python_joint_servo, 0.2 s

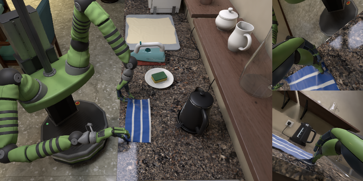R joints 52 106 81 108 19 -15 -137, 713 20 35, 55 62 -56, 40 39 83, 22, tips 15 23 147, 23 60 144, 6 60 144. L joints -43 34 -55 120 -140 -45 4, 540 228 29, 47 10 -88, 59 70 40, 26, tips 15 -21 147, 23 -63 144, 6 -62 143. Torso joints 480. Camera 1096 -303 991, -45 47 -76, 72 70 1
right.servo_j([0.908, 1.843, 1.422, 1.887, 0.336, -0.254, -2.398])
right.gripper.move(0.022)
right.move_thumb(0.015, 0.023, 0.147)
right.move_index(0.023, 0.060, 0.144)
right.move_middle(0.006, 0.060, 0.144)
left.servo_j([-0.754, 0.592, -0.952, 2.099, -2.439, -0.778, 0.073])
left.gripper.move(0.026)
left.move_thumb(0.015, -0.021, 0.147)
left.move_index(0.023, -0.063, 0.144)
left.move_middle(0.006, -0.062, 0.143)
torso.move(0.480)

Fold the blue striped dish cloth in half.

right.servo_j([0.936, 1.816, 1.412, 1.924, 0.348, -0.266, -2.389])
right.gripper.move(0.025)
right.move_thumb(0.015, 0.021, 0.147)
right.move_index(0.023, 0.061, 0.143)
right.move_middle(0.006, 0.061, 0.144)
left.servo_j([-0.775, 0.579, -0.956, 2.126, -2.439, -0.761, 0.078])
left.gripper.move(0.029)
left.move_thumb(0.015, -0.020, 0.146)
left.move_index(0.023, -0.064, 0.144)
left.move_middle(0.006, -0.063, 0.143)
